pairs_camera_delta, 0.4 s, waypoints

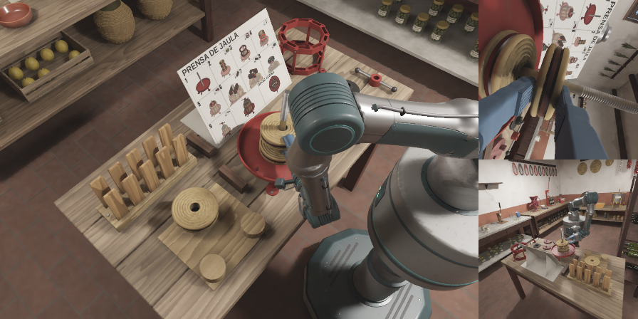R 145 -57 1068, -24 -74 63, -4 -64 -77, 34. Base. Camera 1029, -1 -55 -83

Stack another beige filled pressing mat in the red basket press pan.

position x=+1 y=+1 z=+5 rotation rx=+0.3 ry=+0.1 rz=+0.2 grip=-33 | base forward=+0 left=+0 turn_left=+0.0
